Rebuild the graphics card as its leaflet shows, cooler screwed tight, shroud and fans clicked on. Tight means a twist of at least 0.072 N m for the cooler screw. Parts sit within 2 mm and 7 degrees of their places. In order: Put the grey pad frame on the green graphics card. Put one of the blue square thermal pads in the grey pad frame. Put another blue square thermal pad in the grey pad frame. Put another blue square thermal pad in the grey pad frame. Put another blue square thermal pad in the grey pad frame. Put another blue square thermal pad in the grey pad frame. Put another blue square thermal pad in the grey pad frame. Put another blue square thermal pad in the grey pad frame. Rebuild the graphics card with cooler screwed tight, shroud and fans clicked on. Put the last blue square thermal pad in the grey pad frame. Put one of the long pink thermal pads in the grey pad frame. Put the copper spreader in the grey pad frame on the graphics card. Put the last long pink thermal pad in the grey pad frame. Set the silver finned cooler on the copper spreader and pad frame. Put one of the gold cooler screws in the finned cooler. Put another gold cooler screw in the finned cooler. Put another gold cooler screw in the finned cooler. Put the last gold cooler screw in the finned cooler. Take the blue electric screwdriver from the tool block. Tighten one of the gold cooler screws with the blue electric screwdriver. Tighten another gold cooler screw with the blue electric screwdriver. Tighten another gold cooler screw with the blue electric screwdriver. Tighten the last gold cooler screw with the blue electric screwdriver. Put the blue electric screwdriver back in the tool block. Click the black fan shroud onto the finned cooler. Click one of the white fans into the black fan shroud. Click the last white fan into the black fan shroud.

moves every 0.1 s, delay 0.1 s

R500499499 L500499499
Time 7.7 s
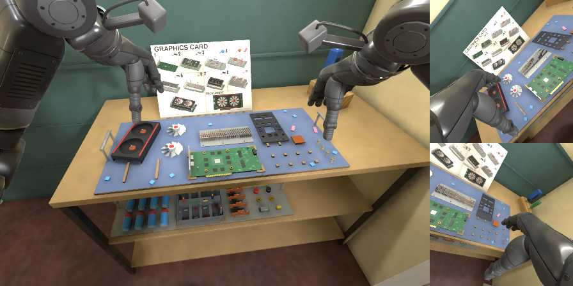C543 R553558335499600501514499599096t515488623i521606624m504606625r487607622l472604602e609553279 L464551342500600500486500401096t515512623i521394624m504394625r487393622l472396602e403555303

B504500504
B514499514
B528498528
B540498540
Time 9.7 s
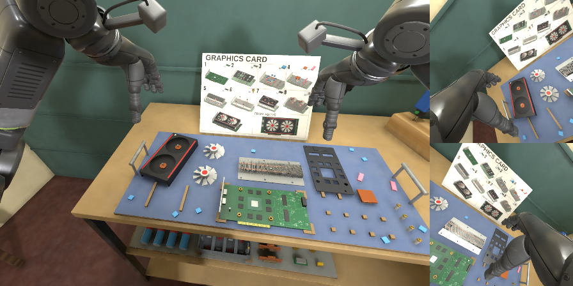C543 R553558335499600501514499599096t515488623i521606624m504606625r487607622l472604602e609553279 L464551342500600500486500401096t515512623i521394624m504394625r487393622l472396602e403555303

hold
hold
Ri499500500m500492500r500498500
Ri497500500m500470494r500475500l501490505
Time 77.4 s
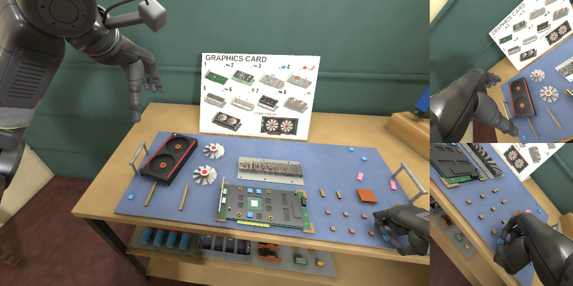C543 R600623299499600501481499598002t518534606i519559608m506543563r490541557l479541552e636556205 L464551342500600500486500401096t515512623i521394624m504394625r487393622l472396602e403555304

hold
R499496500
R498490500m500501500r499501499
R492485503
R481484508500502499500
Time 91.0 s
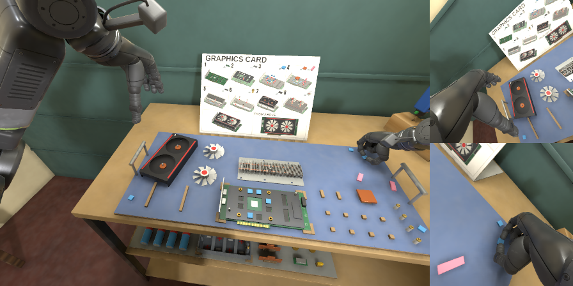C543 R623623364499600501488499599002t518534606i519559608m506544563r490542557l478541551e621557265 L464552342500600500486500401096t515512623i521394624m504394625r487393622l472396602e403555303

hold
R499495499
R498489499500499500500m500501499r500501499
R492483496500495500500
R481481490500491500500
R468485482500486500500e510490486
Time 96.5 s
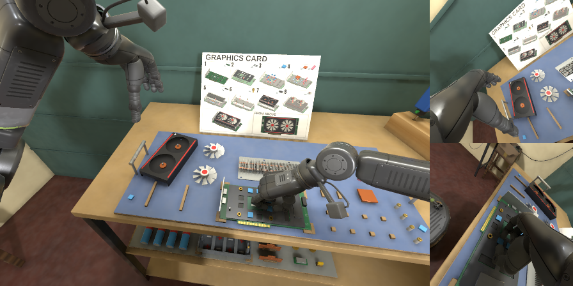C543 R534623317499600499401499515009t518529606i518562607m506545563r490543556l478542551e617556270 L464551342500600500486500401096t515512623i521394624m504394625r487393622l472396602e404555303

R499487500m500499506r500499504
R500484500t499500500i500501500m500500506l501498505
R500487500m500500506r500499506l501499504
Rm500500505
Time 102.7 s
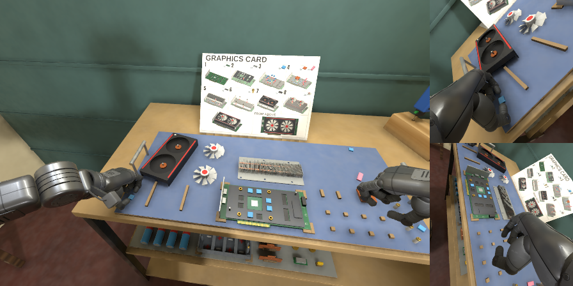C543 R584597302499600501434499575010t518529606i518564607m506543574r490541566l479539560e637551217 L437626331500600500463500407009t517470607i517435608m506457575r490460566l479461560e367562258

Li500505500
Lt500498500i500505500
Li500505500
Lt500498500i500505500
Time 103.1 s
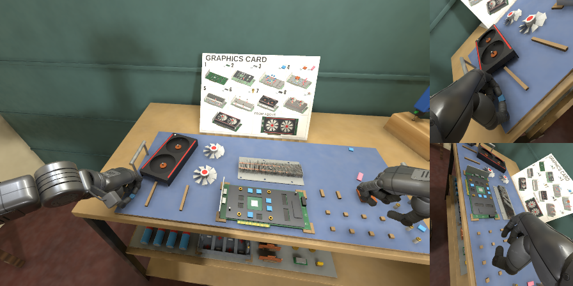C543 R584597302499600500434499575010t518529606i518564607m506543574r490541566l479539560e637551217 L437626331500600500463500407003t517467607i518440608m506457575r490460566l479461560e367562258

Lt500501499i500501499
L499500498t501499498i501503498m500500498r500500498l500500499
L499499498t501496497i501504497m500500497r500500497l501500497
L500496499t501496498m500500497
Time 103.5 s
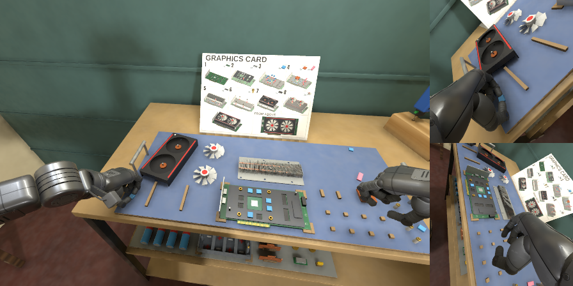C543 R584597302499600500434499575010t518529606i518564607m506543574r490541566l479539560e637551217 L437626330500600500463500407003t518467606i519441607m506457574r490460566l479461559e367562257

L500493500t500495498i500505498m500500497r500500497l501500497
L500491500m500500497r500500497l501500497
L500493500m500500497
Li501505498m500500497r500500497l500500498
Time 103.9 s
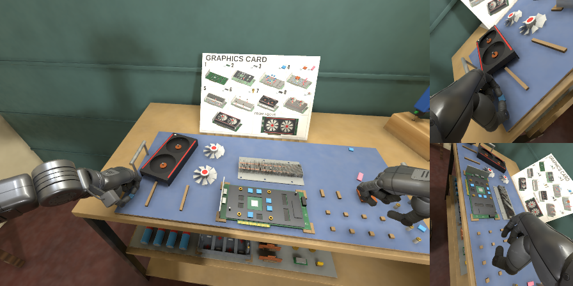C543 R584597302499600500434499575010t518529606i518564607m506543574r490541566l479539560e637551217 L437624330500600500463500407002t518466606i518442607m506457570r490460562l479461555e367561257

hold
L500499500i501506498m500500497r500499497l500500498
hold
L500496500m500500497r500499498l500499498
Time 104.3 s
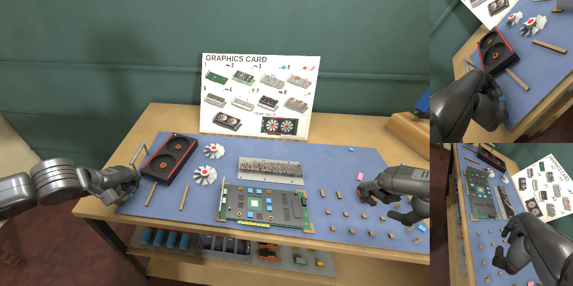C543 R584597302499600501434499575010t518529606i518564607m506543574r490541566l479539560e637551217 L437623330500600500463500407002t518466606i518442608m507457566r490459558l479461553e367561257

L500490500
L504481499500503500500m500499498r499499498
L511473498500509500500
L525472497500516500500m500499499r500499499l500499499
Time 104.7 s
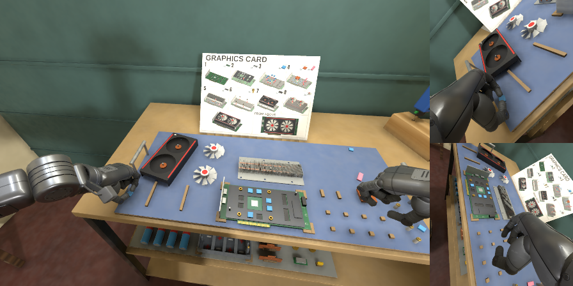C543 R584597302499600501434499575010t518529606i518564607m506543574r490541566l479539560e638551217 L439617330500600500458500409002t518466606i518442608m507456563r490458557l478460551e367560257

L541478496500522500500
L554486495500526500500e516515536
L561493494500527500500e523519543
L562497494500527500500
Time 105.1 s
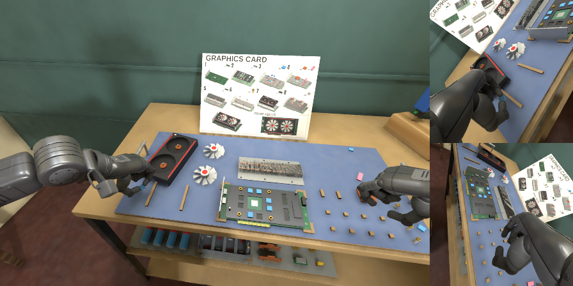C543 R584597302499600501434499575010t518529606i518564607m506543574r490541566l479539560e637551217 L458610328500600500431500428002t518466606i518442609m507455563r490458556l478459551e373565270

L561500493500526500500
L561499492500527500500
L560499493500527500500
L560498493501527499500
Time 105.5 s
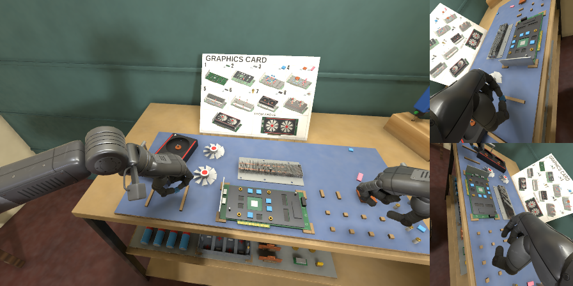C543 R584597302499600500434499575010t518529606i518564607m506543574r490541566l479539560e637551217 L479611325499600500412499453002t518466606i518442609m507455563r490458556l478459551e387573288

L561499493500527499500e549509539
L560500493500526500500
L560504493500527500500
L551511493501524499500
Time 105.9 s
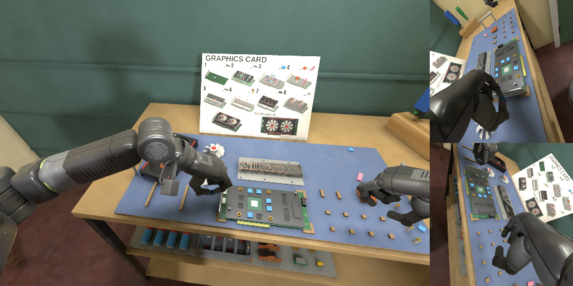C543 R584597302499600500434499575010t518529606i518564607m506543574r490541566l479539560e637551217 L503611323499600500401499488002t518466606i518442609m507455563r490458556l478459551e408577302

L537521495501520499500
L519524497500513499500t500495498i501506496r499499499l500499500
L507521498
L500512499
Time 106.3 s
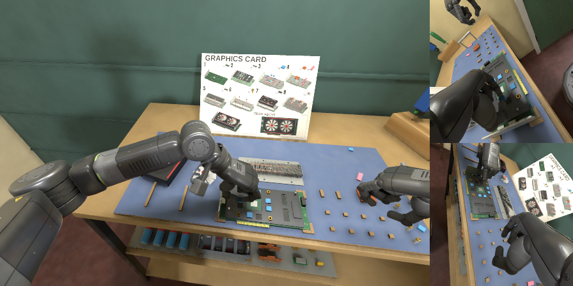C543 R584597302499600500434499575010t518529606i518564607m506543574r490541566l479539560e637551217 L516619321500600500401500513003t517466606i518442608m507455563r490457556l478458551e419582305

L499505499501500500500
hold
hold
hold
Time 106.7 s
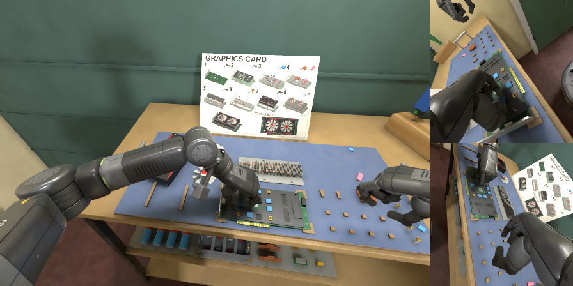C543 R584597302499600500434499575010t518529606i518564607m506543574r490541566l479539560e637551217 L517621321499600501401499513003t517467607i518442608m507455563r490457556l478458551e419582305

hold
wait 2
L498498499
hold
hold
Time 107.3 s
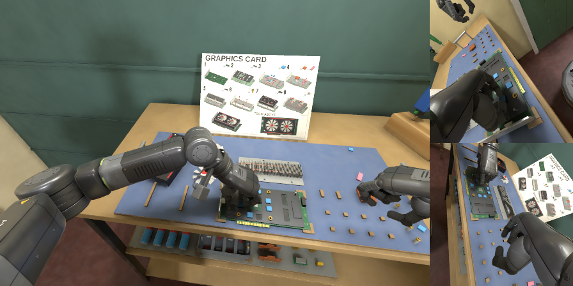C543 R584597302499600500434499575010t518529606i518564607m506543574r490541566l479539560e637551217 L516621321500600501401499513003t517467607i518442608m507455563r490457556l478458551e419582305

hold
L500501500
L501503501
L501504501
L500504500
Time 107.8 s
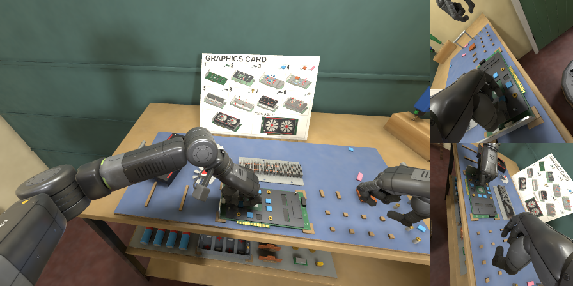C543 R584597302499600500434499575010t518529606i518564607m506543574r490541566l479539560e637551217 L517622321500600501401499513003t517467607i518442608m507455563r490457556l478458551e419583305

L499503499
L499502499
hold
hold
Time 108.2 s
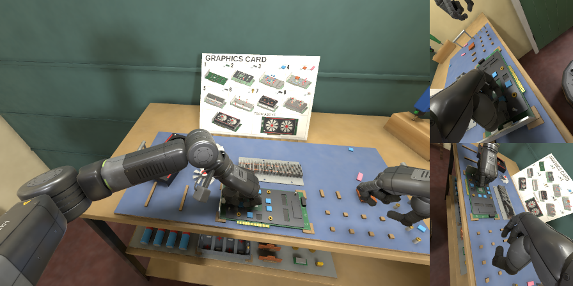C543 R584597302499600500434499575010t518529606i518564607m506543574r490541566l479539560e637551217 L517623321500600501401500513003t518467607i518442608m507455563r490457556l478458551e419583304

L498500499
L498500498
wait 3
L498499498
hold
L498499498
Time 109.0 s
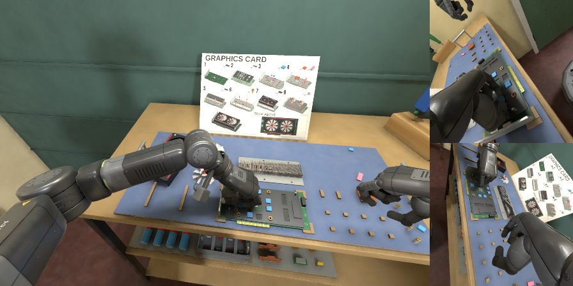C543 R584597302499600500434499575010t518529606i518564607m506543574r490541566l479539560e637551217 L517623321499600501401499513003t517467607i518442608m507455563r490457556l478458551e419583304

hold
hold
Lt500496498i501504497
Lt500499499i500502499
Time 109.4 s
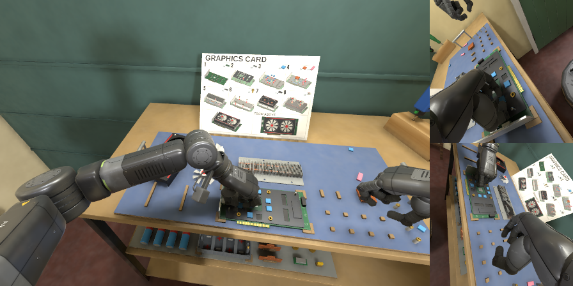C543 R584597302499600500434499575010t518529606i518564607m506543574r490541566l479539560e637551217 L517623321499600501401499513003t517467607i518442608m507455563r490457556l478458551e419583304

Lt500501500i500499500
L500499499
L501499499i500499500
L500499499i500498500m500501504r500501504l501502503
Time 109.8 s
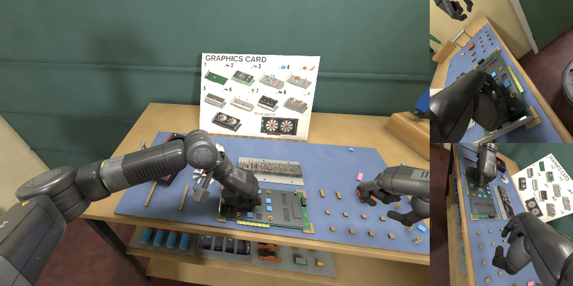C543 R584597302499600500434499575010t518529606i518564607m506543574r490541566l479539560e637551217 L517623321500600501401499513004t517468607i518441608m507455563r490457556l478458551e419583304

L497499500t500499500m500502507l500501503
L497498500m500502507r500502507l500501503
Lt500502500i499497500m500500506r500500504l501503504
L500495499t500504500i499496500m500499504r500499504l501502504
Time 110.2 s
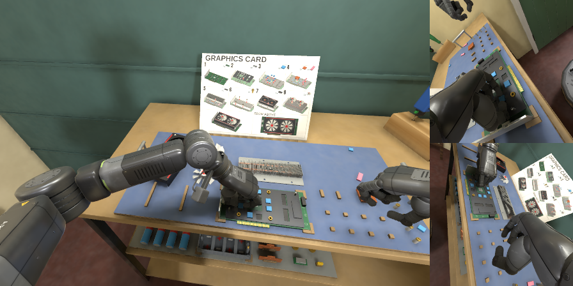C543 R584597302499600500434499575010t518529606i518564607m506543574r490541566l479539560e637551217 L516623321500600501401499513004t517467607i518439608m507457571r490459562l478460555e419583304

L501492499m500500502r500500502
L500487499t500502500m500500502r500500502
L500484499l501500502
L499488499r500501501
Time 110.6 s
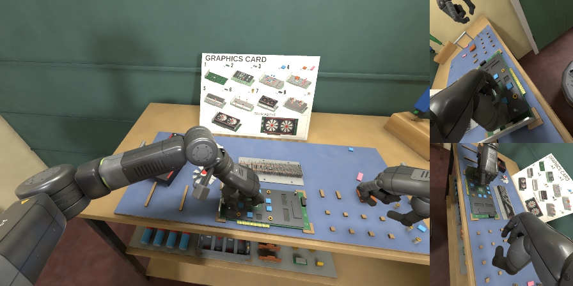C543 R584597302499600500434499575010t518529606i518564607m506543574r490541566l479539560e637551217 L517618321500600501401499513009t517471607i518435608m507457574r490458565l479461558e419582305

L499494499l500500502
Lr500501501
hold
hold
R505495500500501500500i500501500 L499496500
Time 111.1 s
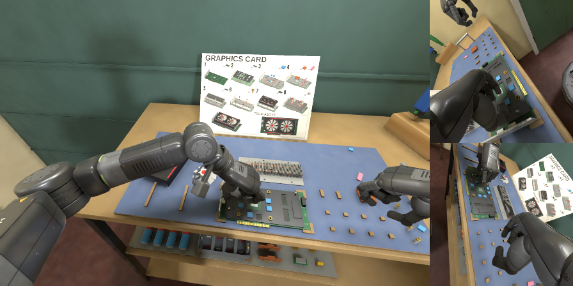C543 R584597302499600500434499575010t518529606i518564607m506543574r490541566l479539560e637551217 L517618321499600501401499513009t517471607i518435608m507457574r490460566l478461560e419581305

R514492500500502500500 L499491500e499493503
R526493501500504500500 L497482500500499500500
R537497501500506500500 L494474499500498500500
R547500502500508500500 L487464499500494499500
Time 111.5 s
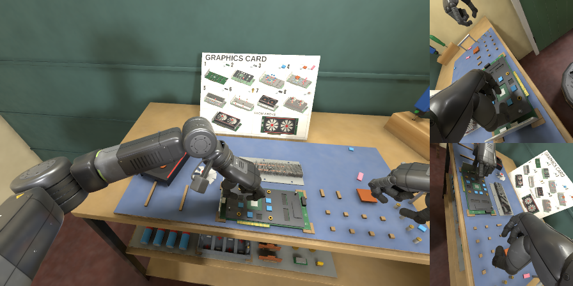C543 R594595303498600500437499578011t518529606i518565608m506543574r490541566l479539560e637551213 L516611321500600501401499512009t517471607i518435608m507457574r490460566l478461560e418577306

R553503502500508499500 L478459499500490500500
R555510502500508499500 L465461501500488500500
R552519503500508499500 L454468502499487500500
R546531503500509500500 L446477503499486500500
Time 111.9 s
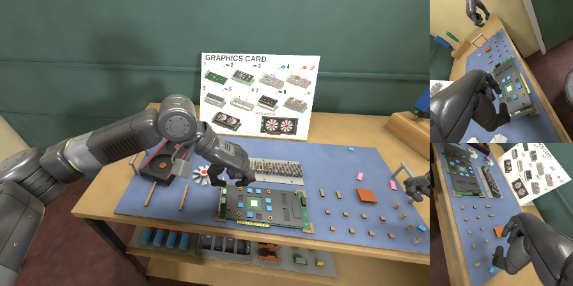C543 R615599304499600501446499584011t518529606i518565608m506543574r490541566l479539560e636553209 L504597321500600501400500497009t517471607i518435608m507457574r490460566l478461560e407570303

R537539502500508500500 L443485502500486500500e451487471
R525541501500507499500 L442492501500486500500
R514539500 L441496500500486500500
R505531499500502499500 L440499501499486500500
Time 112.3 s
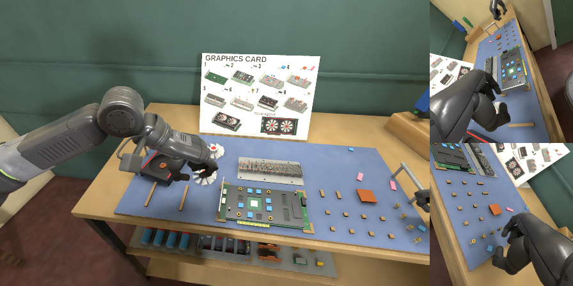C543 R627617305499600500454499589011t518529606i518565608m506543574r490541566l479539560e637553210 L479593322500600501403500475009t517471607i518435608m507457574r490460566l478461560e387566290

R501522499 L440500501499487500500
R499511500 L440500501499487500500
R499503500 L441500502500486500500
L444500502500487501500
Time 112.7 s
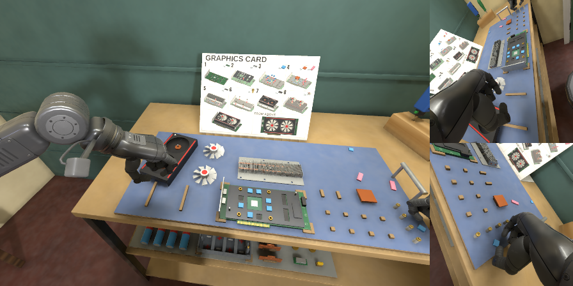C543 R627622306499600500455499589011t518529606i518565608m506543574r490541566l479539560e637554211 L455593323501600500410501457009t517471607i518435608m507457574r490460566l478461560e373562271

L451501502500488501500
L465505501500491500500
L478509501500494500500
L489508500
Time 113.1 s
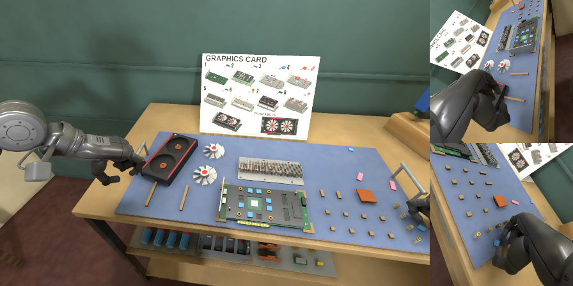C543 R627622306499600500455499589011t518529606i518565608m506543574r490541566l479539560e637554211 L443596324500600500415500448009t517471607i518435608m507457574r490460566l478461560e367557258

hold
R500499500
L500500500
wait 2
L500500500500499500500
R499499501
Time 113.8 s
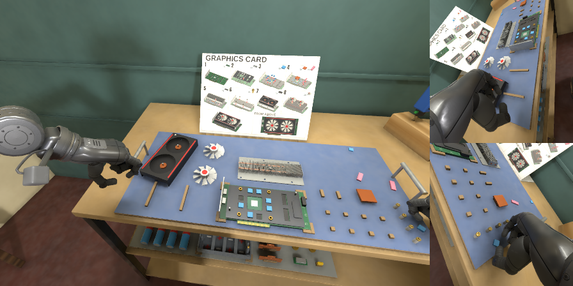C543 R627622305499600500455499589011t518529606i518565608m506543574r490541566l479539560e637554211 L442596324500600500415500447009t517471607i518435608m507457574r490460566l478461560e367556257

L500500500
hold
hold
R499497499500505500500
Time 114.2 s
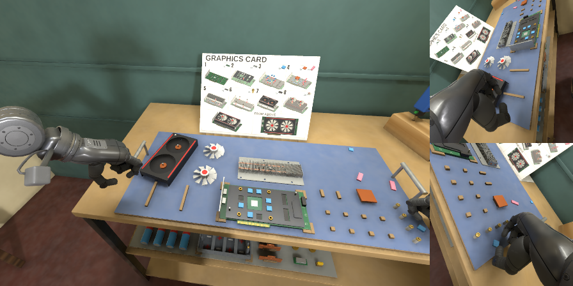C543 R627621306499600500455499589011t518529606i518565608m506543574r490541566l479539560e637554211 L442597324500600500415500447009t517471607i518435608m507457574r490460566l478461560e367556257

R499496499501509500500
R499498499501509500500
R499501500500507500500
R499502500
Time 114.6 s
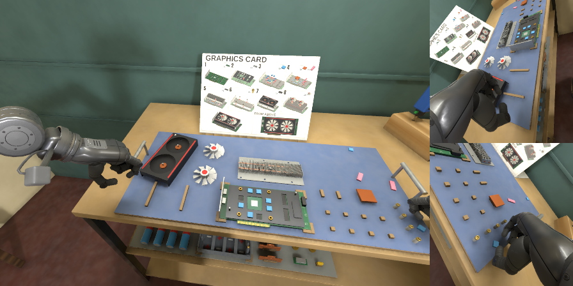C543 R627621306499600501465499594011t518529606i518565608m506543574r490541566l479539560e637554209 L442596324500600500415500447009t517471607i518435608m507457574r490460566l478461560e367556257

R499501500500502500500
hold
hold
R500504500500501500500
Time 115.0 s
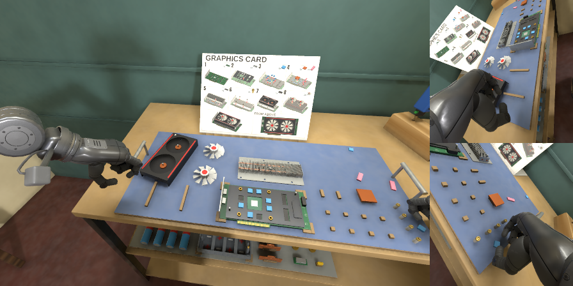C543 R627622306499600501467499594011t518529606i518565608m506543574r490541566l479539560e637554209 L442596324500600500415500447009t517471607i518435608m507457574r490460566l478461560e367556257

R500509500500502500500
R500511499
R500508499
R500505499
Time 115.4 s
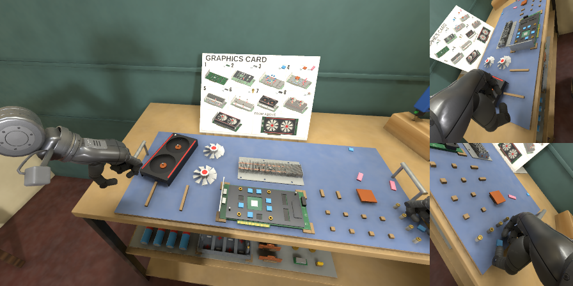C543 R627625306499600501468499595011t518529606i518565608m506543574r490541566l479539560e637554209 L442596324500600500415500447009t517471607i518435608m507457574r490460566l478461560e367556257

R500502500
hold
Rt500499500
Rt500505500i500496501
hold
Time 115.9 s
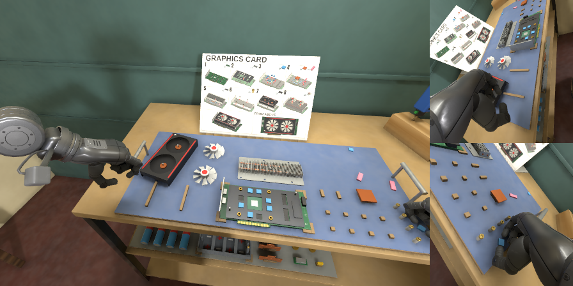C543 R627626306499600501468499595010t518529606i518565607m506543574r490541566l479539560e637554210 L442597324500600500415500447009t517471607i518435608m507457574r490460566l478461560e367556257

Ri500495500
Ri501495500
Rt500501500i501495500
Ri500499500
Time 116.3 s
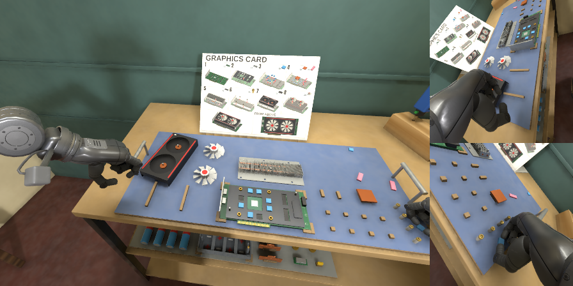C543 R627626306499600501468499595003t518533607i518560608m506543574r490541566l479539560e637554210 L442597324500600500415500447009t517471607i518435608m507457574r490460566l478461560e367556257

Rt500499499i500498499
R500500499t500502498i500496498m500500497r500500497l500500498
Ri501495498
Rt501504498i501494498m500500497l500500497
Rt501505498m500500497r500500497
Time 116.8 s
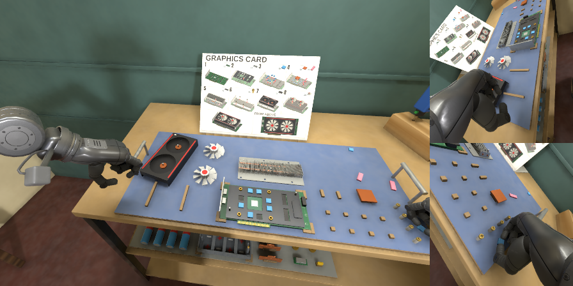C543 R627626306499600501468499595003t518533606i518559608m506543571r490541563l479539557e637554210 L442597324500600500415500447009t517471607i518435608m507457574r490460566l478461560e367556257

Rm500500497l501500498
R500499500m500500497r500500497l501501498
R500497500t500505498i501494497m500500497r500500497l501501498
R500495500m500500497l500500498
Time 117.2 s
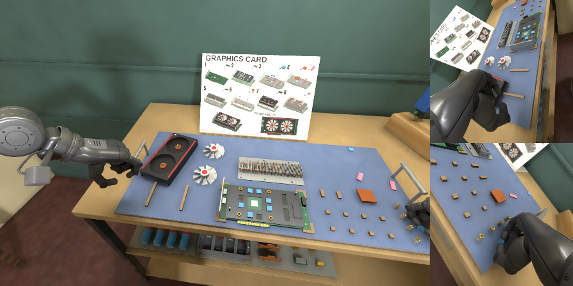C543 R627626306499600501468499595002t518534606i518559608m507543568r491541560l479540555e637554210 L442596324500600500415500447009t517471607i518435608m507457574r490460566l478461560e367556257

R500491500m500500497r499501497l500500498
R500492500
R499494500m500501498l500501498
R499498500
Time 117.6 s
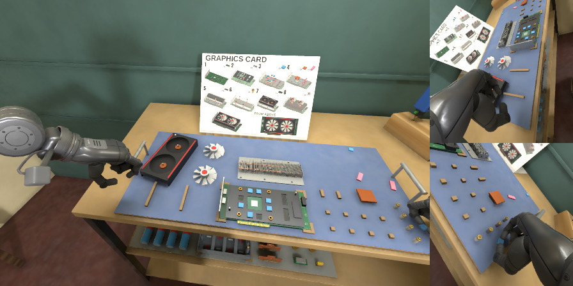C543 R627623306499600501468499595002t518534606i518559608m507544564r490541557l479541552e637554209 L442596324500600500415500447009t517471607i518435608m507457574r490460566l478461560e367556257

Rm500501498r500501499l500501499
hold
R500498500
R499493500500501500500
R496487500500502500500
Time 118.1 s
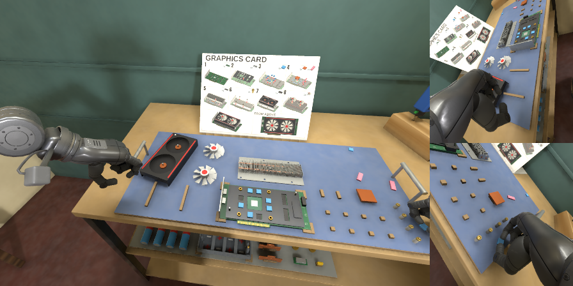C543 R627622306499600501468499595003t518534606i518559608m507545563r490542556l478541551e637554209 L442596324500600500415500447009t517471607i518435608m507457574r490460566l478461560e367556257

R486483501500505500500
R475483505500507500500
R468488521500511500500
R466494537500513500500
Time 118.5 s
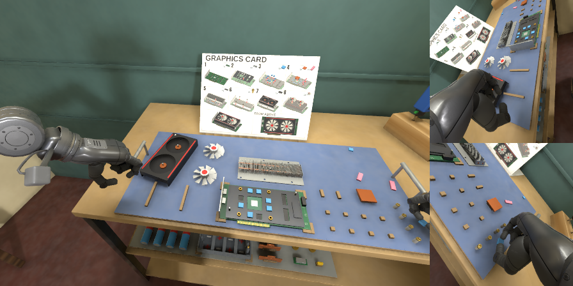C543 R621617307499600501475499597003t518534606i518559608m507545563r490542556l478542551e637554210 L442596324500600500415500447009t517471607i518435608m507457574r490460566l478461560e367556257

R464498548500514500500
R463498549500515500500
R459499546500515500500t499504499r500501499e493498559
R455499540500515500500e489497558
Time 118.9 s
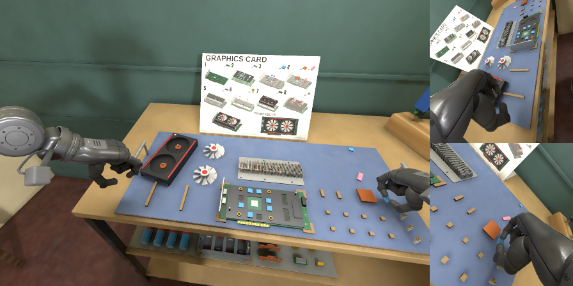C543 R606616325499600501495499600003t518534606i518559608m507545563r490542556l478542551e636554231 L442597324500600500415500447009t517471607i518435608m507457574r490460566l478461560e367556257

R450499534500515500500e485498557
R446500527500514500500e482502554
R442500517501509500500t500506498i501494497e481502547
R440499506
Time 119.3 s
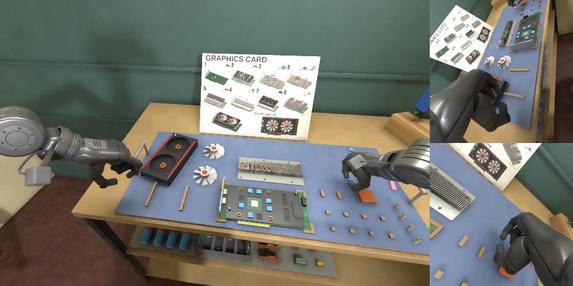C543 R587616338499600500513500599003t518533607i518558608m507545563r490543556l478542551e630554252 L443597324500600500415500447009t517471607i518435608m507457574r490460566l478461560e367556257

R440499495
R442499486
R443499478e481502528
R445498473e479499528
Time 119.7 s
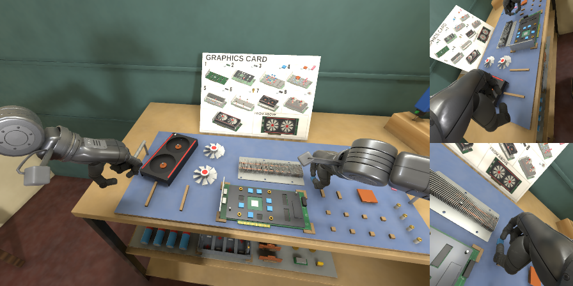C543 R560616335499600501515499599003t518534607i518558608m507545563r490543556l478542551e623555264 L442596324500600500415500447009t517471607i518435608m507457574r490460566l478461560e367556257

R447498468
R450498465
R452499461 L501499499
R455501461
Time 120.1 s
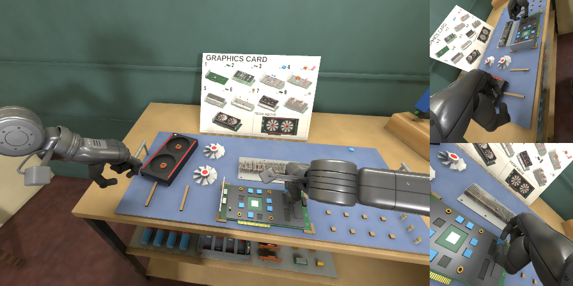C543 R543616323499600502515499599003t518534607i518558608m507545563r490543556l478542551e614556275 L443597324500600500415500447009t517471607i518435608m507457574r490460566l478461560e367556257

R461504471e468506527
R468507484
R481510493
R492512496
